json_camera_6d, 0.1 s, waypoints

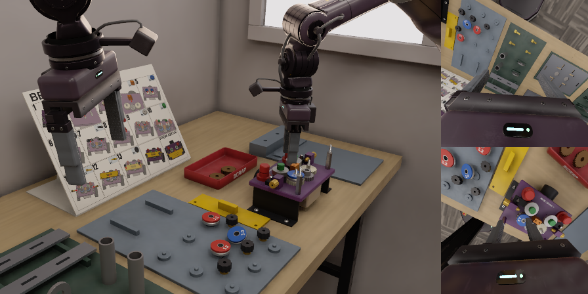R 157 13 1023, -3 92 38, -3 -38 92, 48. L -161 6 598, 8 89 46, -23 46 -86, 110. Base. Camera 541, 3 -93 -38
{"right": {"position": [0.157, 0.013, 1.023], "rotation": [-0.999, -0.019, -0.035, -0.025, -0.382, 0.924], "gripper": 0.048}, "left": {"position": [-0.161, 0.006, 0.598], "rotation": [0.971, 0.040, -0.238, -0.228, 0.463, -0.856], "gripper": 0.110}, "base": [0.000, 0.000, 0.000]}

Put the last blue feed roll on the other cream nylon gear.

{"right": {"position": [0.105, 0.035, 0.967], "rotation": [-0.884, 0.251, -0.394, -0.466, -0.407, 0.786], "gripper": 0.048}, "left": {"position": [-0.163, 0.007, 0.597], "rotation": [0.971, 0.039, -0.238, -0.228, 0.464, -0.856], "gripper": 0.110}, "base": [0.000, 0.000, 0.000]}
